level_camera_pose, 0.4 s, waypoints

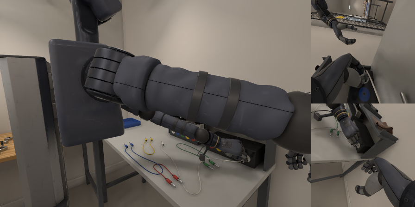R 490 319 459, 0 100 0, 9 0 100, 53, tips 15 12 124, 21 81 126, 4 81 125, -12 82 122, -27 84 109. L 410 383 653, 70 67 24, -56 31 77, 1, tips 15 -35 123, 16 -59 126, 6 -45 62, -10 -43 56, -22 -42 51. Base. Camera 432, 0 15 99, 100 2 0
R623580365500600500509500600053t500500500i500500500m500500500r500500500l500500500 L602596413570567524444531577001t500500500i500500500m500500500r500500500l500500500 B500500500

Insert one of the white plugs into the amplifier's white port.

R623580365500600500509500600054 L604596415570567524445530577000t502483494i503518493
